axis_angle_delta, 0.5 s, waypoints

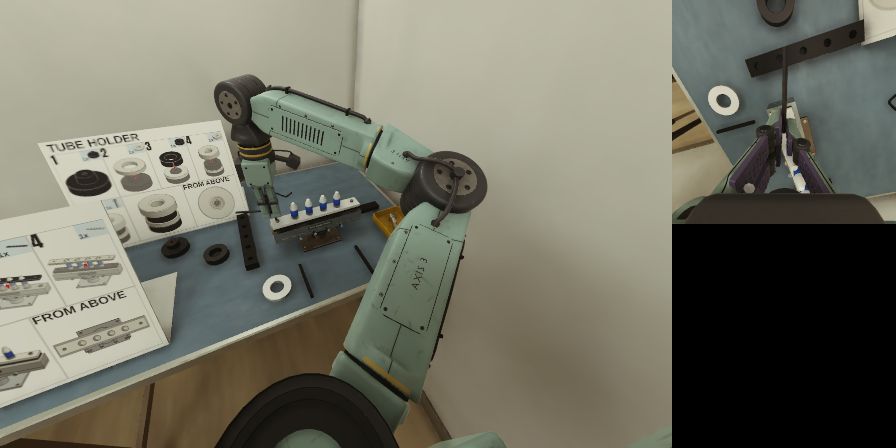R 694 11 141, 0 0 -100, 99 -17 0, 4. Base. Head -16 43. Camera 234 -23 494, 70 -20 -68, -28 -96 0

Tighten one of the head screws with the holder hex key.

position: 0.2 -0.1 -0.6; rotation: 0.00 0.00 -1.00 23.1; gripper: 0.0
base: -0.1 0.0 0.0
